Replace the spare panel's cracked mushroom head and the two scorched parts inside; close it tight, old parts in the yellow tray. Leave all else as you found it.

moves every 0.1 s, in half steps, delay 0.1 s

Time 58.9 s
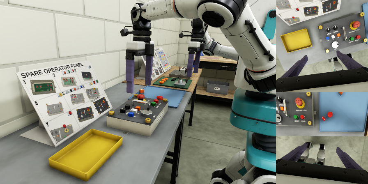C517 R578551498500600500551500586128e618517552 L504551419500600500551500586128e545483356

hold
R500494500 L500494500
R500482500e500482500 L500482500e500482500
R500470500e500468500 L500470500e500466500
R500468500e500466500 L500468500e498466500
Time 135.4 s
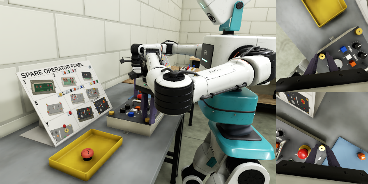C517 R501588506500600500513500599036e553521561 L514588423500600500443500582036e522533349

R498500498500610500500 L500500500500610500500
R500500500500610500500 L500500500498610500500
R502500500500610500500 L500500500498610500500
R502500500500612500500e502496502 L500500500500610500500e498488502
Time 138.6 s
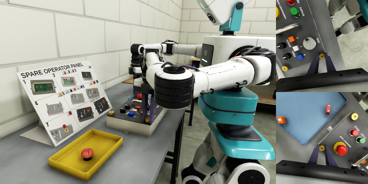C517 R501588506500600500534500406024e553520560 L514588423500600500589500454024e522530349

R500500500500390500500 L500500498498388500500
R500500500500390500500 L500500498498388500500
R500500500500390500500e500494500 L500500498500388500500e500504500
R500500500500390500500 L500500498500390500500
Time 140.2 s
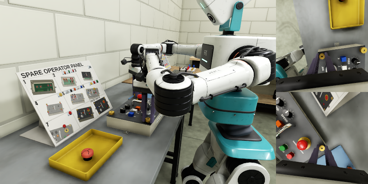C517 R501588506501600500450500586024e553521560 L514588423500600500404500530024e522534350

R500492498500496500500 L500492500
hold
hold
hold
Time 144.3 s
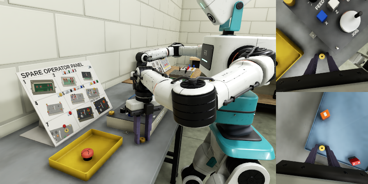C517 R508601530500600500599500483036e569524572 L508602408500600500587500550036e531534337

R500442500500554500500 L500444500500554500500
R500434500500584500500 L498436502500586500500
R506434492500598498500 L496436504500600500500
R514442484500602498500 L492442508500604500500
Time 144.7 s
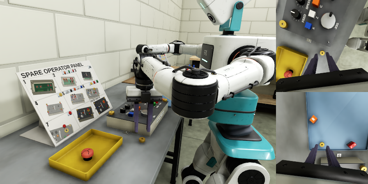C517 R508588530500600500580500440036e570521573 L508589408500600500600500504036e530529337

R529462467500602500500e502480500 L479454519500604500500
R541478451500602500500 L465470533498604500500
R550490441500600500500 L451484545498602500500e464488553
R554496436498598500500 L442494550500600500500e466488555
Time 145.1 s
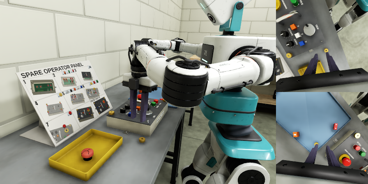C517 R515580521500600500516500401036e570517573 L502580414500600500573500432036e526525342

R556500434498598500500 L440498552500598500500
R556500434498598498500 L440500554500598502500
R554498434498598498500 L438500556502600502500
R554498434500598498500 L438500554502600502500
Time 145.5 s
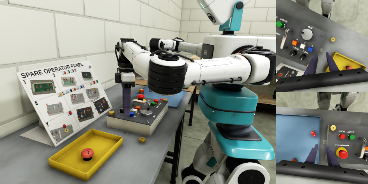C517 R527580507500600500446500416036e567516571 L489580426501600499507499400036e518524356

R556498434500598498500e465486477 L440498554502598502500
R554498436498596500500e465480473 L440500552502596502500
R544504449498578500500 L451504543500578502500
R529512465498552498500 L465512529500554502500
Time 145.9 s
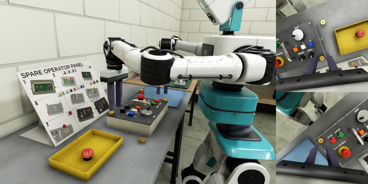C517 R539579493499600500404499471036e560513566 L477579437501600500440501420036e514522371

R517512480498528498500 L482514515502530502500
hold
R500500500500502500500 L498500500
hold
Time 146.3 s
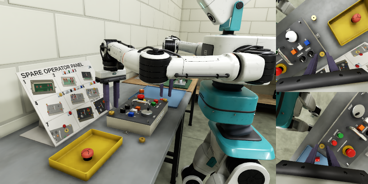C517 R542581489500600500401500489036e556513563 L474581440501600500426501433036e513523377

hold
R500500500
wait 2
R500516500 L500516500
R500530500 L500530498
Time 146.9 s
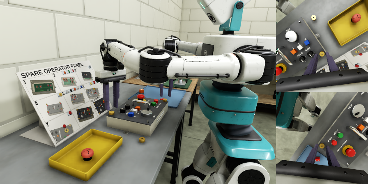C517 R542582489500600500401500489036e556513563 L474582440500600500426500433036e513523377

R500534500 L500534498
R500526500500498500500 L502526500
R500514500 L502514500
L500504500
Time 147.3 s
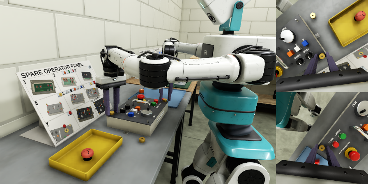C517 R542588489500600500401500489036e556517563 L474588440500600500426500433036e513526376

hold
R500500500500500500464 L500500500500500500464
hold
hold
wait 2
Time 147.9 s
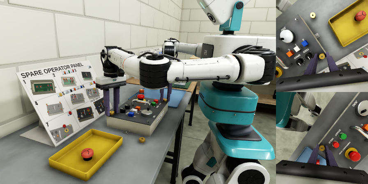C517 R542588489500600500401500489025e556517563 L474588440500600500426500433036e513526376

hold
hold
hold
R500500500500456500500 L500500500498454500500e500496502
R500500500500408500500 L500500500498408500500
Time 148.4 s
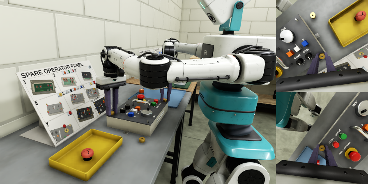C517 R542588489500600500401500485024e556517563 L474588440500600500429500430024e513526376

R500500500500390500500e500498500 L500500500500392500500
R500500500500390500500 L498500500500392502500
R500500500500392500500 L498500500500390502500
R500500500500392500500 L498500498500390500500e500500498
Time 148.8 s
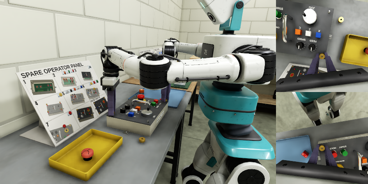C517 R542588489500600500443500418024e556517563 L474588440500600500501500400024e513526376

R500500500500390500500e500496498 L498500498500390500500
R498500500500390500500 L498500498500390500500
R498500498500390500500 L498500498500390500500
R498500498500390500500 L500500496500390500500
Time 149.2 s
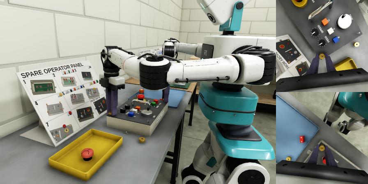C517 R542588490500600500522500402024e556517563 L474588440500600500575500433024e513527376

R498502498500390500500e500498500 L500502496500390500500e500504500
R498502498500390500500 L500502496500390500500
R500502498500390500500 L500502496498390500500
R500502498500390500500 L500502496498390498500e500504504
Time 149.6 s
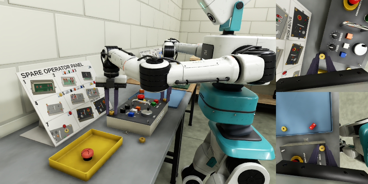C517 R542588490500600500587500450024e556517563 L474588440500600501599500510024e513528377

R500502498500390500500 L502502496500390498500
R500502498500390500500 L502502496500390500500
R500502498500390500500e500498500 L502502496500392498500e500504500
R500502498500390500500 L502502496498392498500
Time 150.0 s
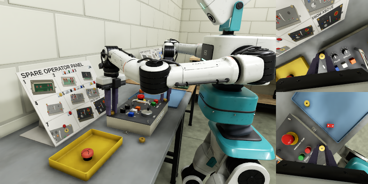C517 R542588490500600500595500531024e556518563 L473588440499600501560500580024e514530377

R500502498500390500500 L502502498498390498500
R500502498500390500500 L502502498500390498500
R500502498500390500500e500496500 L502502498500390500500
R500502498500390500500 L502502498500390500500e500504500
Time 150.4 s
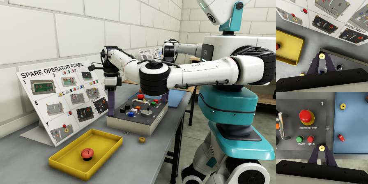C517 R541588490500600500542500591024e556518563 L473588440500600500482500598024e514531377

R502502498500390500500 L502502498500390500500
R502502498500390500500 L502502498500390500500
R502502498500390500500 L502502498500392500500
R502502498500390500500 L502502500500392500500e502508502
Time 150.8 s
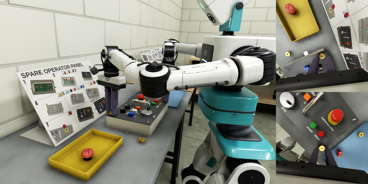C517 R541588489500600500461500592024e556518563 L474588440500600500415500553024e514533378

R500502500500390500500 L502502500500390500500
R500502500500398500515 L502502500502398500514
R500502500500438500512 L500502500502436500512
R500502500500478500500
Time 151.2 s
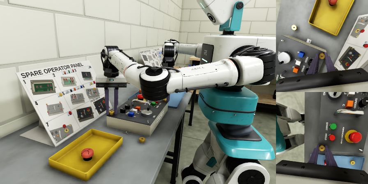C517 R542588489500600500408500540026e556519563 L474588440500600500402500480024e514535378

hold
R500500500500508500500 L500500500500508500500
R500500500500548500500e500492500 L500500500500546500500
R500500500500590500500 L500500500500588500500
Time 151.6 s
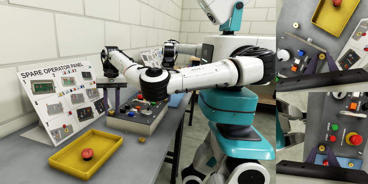C517 R541588489500600500409500542036e556519563 L474588440500600500402500482036e514536378

R502500500500608500500 L500500500500608500500e496484498
R500500500500610500500 L500500500500612500500
R500500500500610498500 L500498500500610500500
R500500500500610498500e498496498 L502500500500610500500
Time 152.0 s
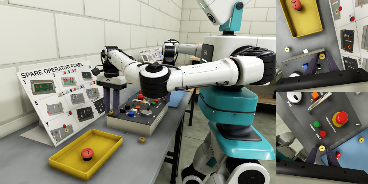C517 R542588489500600500467500595036e556518563 L474588440500600500419500558036e514533378

R500500500500610500500 L500500500500612500500
R500500500500612500500 L500500500500612500500
R500500500500612500500e500498500 L500500500500610500500
R500500500500610500500 L500500500500610500500e496486500
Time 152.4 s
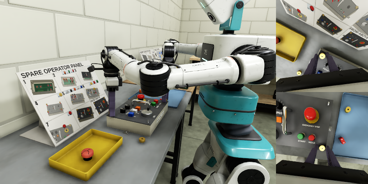C517 R542588489500600500549500587036e556518563 L474588440500600500489500599036e514532377

R500500500500610500500 L500500500498610500500
R500500500500610500500 L500498500498610500500
R500500500500610500500e500496500 L500500502500610500500
R500500500500612502500 L500500500500612500500
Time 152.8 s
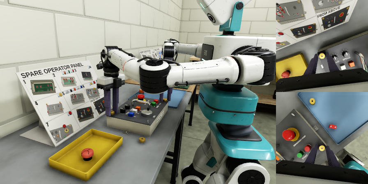C517 R542588489501600500597499523036e556518563 L474588440500600500566500575036e514530377

R500500500500612502500 L500500498500612500500
R500500500498602500464 L500500500500602500464
R500500500498564500500e504494502 L500500500500564500500
Le500496498
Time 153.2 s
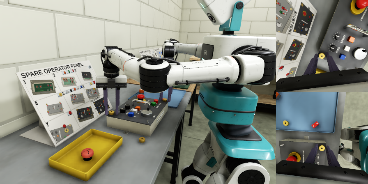C517 R542588489500600500586500449036e556518563 L474588440500600500600500508036e514529377

L500500500
R500500498500492500500 L500500500500492500500
R500500498500452500500 L500500500500454500500
R500500498500410500500 L500500500500412500500
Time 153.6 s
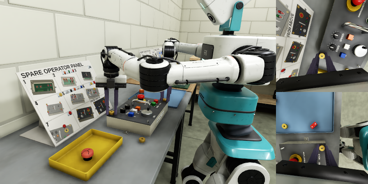C517 R542588490500600500587500451025e556517563 L474588440500600500599500510025e513528377

R500500498500392500500 L500500500500392500500e500502502
R500500500500388500500 L500500500500388500500
R500500500500388500500 L500500500500388500500
R500500498500388500500 L500500500500390500500
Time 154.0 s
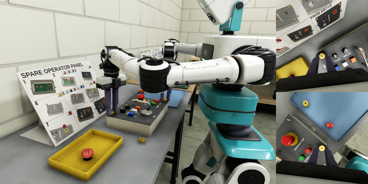C517 R542588489500600500596500528025e556518563 L474588440500600500562500579025e514529377

R500500498500390500500e498498498 L498500500500390500500e500502502
R500500498500390500500 L498500500500388500500
R500500498500388500500 L498500498500388500500
R500500498500388500500 L498500498500390500500
